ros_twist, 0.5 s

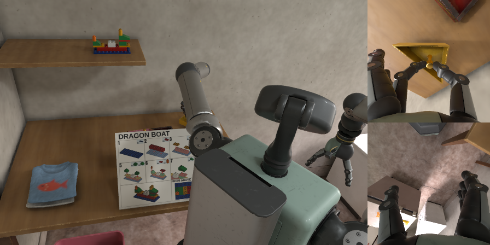R 485 -26 217, 0 0 -100, 0 100 0, 126, tips 0 -75 145, 23 74 147, 0 74 147, -23 74 147. L 460 721 77, 0 0 -100, -21 98 0, 10, tips 0 17 144, 23 -90 138, 0 -11 146, -23 -92 138. Base. Camera -514 -231 929, 59 60 -55, 75 -66 8

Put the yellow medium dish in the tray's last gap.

right_twist: {linear: {x: 0.000, y: 0.000, z: 0.000}, angular: {x: 0.00, y: 0.00, z: 0.00}}
right_gripper: {position: 0.126}
right_thumb: {thumb_x: 0.000, thumb_y: 0.000, thumb_z: 0.000}
right_index: {index_x: 0.000, index_y: 0.000, index_z: 0.000}
right_middle: {middle_x: 0.000, middle_y: 0.000, middle_z: 0.000}
right_ring: {ring_x: 0.000, ring_y: 0.000, ring_z: 0.000}
left_twist: {linear: {x: 0.000, y: 0.001, z: 0.024}, angular: {x: 0.00, y: 0.00, z: 0.00}}
left_gripper: {position: 0.000}
left_thumb: {thumb_x: 0.000, thumb_y: 0.000, thumb_z: 0.000}
left_index: {index_x: 0.000, index_y: 0.018, index_z: 0.011}
left_middle: {middle_x: 0.000, middle_y: 0.000, middle_z: 0.000}
left_ring: {ring_x: 0.000, ring_y: 0.020, ring_z: 0.011}
cmd_vel: {linear: {x: 0.000, y: 0.000}, angular: {z: 0.000}}
